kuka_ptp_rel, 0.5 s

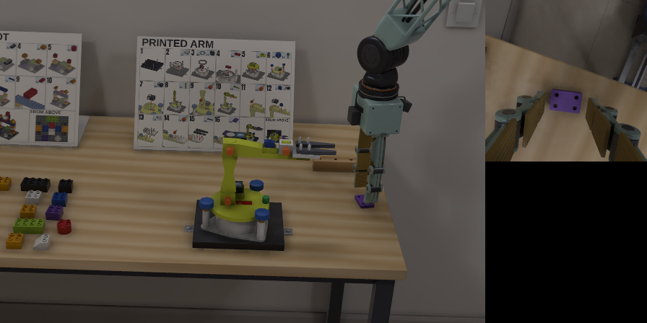R joints 46 36 113 0 31 -58, 519 -502 849, 0 0 -100, -20 98 0, 63. Torso joints 42. Base. Camera 836 1162 1813, -1 -88 -48, -100 -1 4

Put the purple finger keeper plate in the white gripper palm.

PTP_REL {A1 0.01, A2 0.73, A3 0.13, A4 0.00, A5 -0.83, A6 -0.01}
